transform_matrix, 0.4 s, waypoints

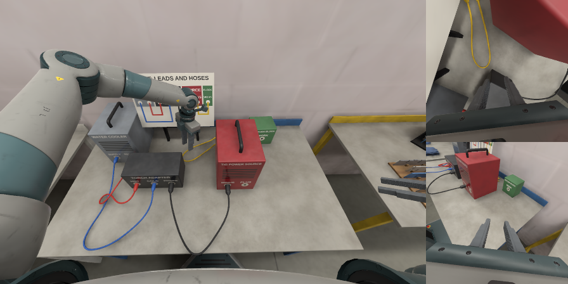R 380 -629 1103, 53 55 -64, 72 -70 -1, 39. L 633 125 1026, -10 11 -99, -76 -65 0, 42. Base. Head 0 50. Camera 132 -4 1650, 64 0 -77, 0 -100 0
right matrix: 0.448 0.717 0.534 0.380 0.455 -0.697 0.554 -0.629 0.769 -0.006 -0.639 1.103; gripper: 0.039
left matrix: 0.645 -0.758 -0.101 0.633 -0.749 -0.652 0.113 0.125 -0.151 0.003 -0.988 1.026; gripper: 0.042
base: 0.000 0.000 0.000
head: -0.002 0.873

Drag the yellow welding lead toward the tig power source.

right matrix: 0.448 0.717 0.534 0.379 0.455 -0.697 0.554 -0.629 0.769 -0.005 -0.639 1.103
left matrix: 0.644 -0.758 -0.104 0.670 -0.748 -0.653 0.123 0.117 -0.161 -0.001 -0.987 0.958; gripper: 0.034
